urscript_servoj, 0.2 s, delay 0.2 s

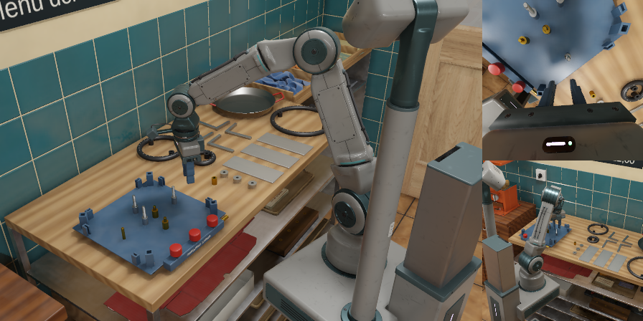R joints 5 22 40 105 -17 59 -27, 479 209 114, 0 0 -100, 93 -37 0, 29. Torso joints 456. Base. Camera -450 825 845, 64 -56 -53, -66 -76 0
servoj([0.0911, 0.3874, 0.6942, 1.8293, -0.2909, 1.0281, -0.4713])
rq_move(188)
set_torso([0.456])
set_base([0.000, 0.000, 0.0000])

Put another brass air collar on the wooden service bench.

servoj([-0.1132, 0.4550, 0.7261, 1.7887, -0.3423, 1.0262, -0.3050])
set_base([0.000, 0.000, -0.0001])
